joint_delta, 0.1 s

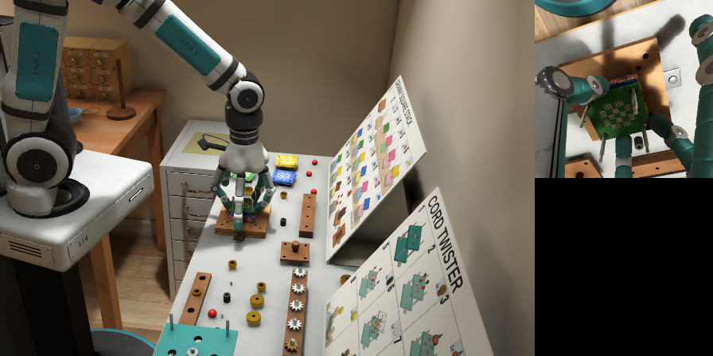R joints -33 5 129 0 46 0, 389 211 53, 0 0 -100, 85 53 1, 54, tips 0 -36 146, 89 -28 145, 20 28 147, -21 29 147, -90 -29 145. Torso joints 540. Base. Camera 748 -686 658, -28 82 -49, 94 34 3

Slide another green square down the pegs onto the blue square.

R500505502500493500485t500506498i500500500m498497499r504493497l500500500 B500500500
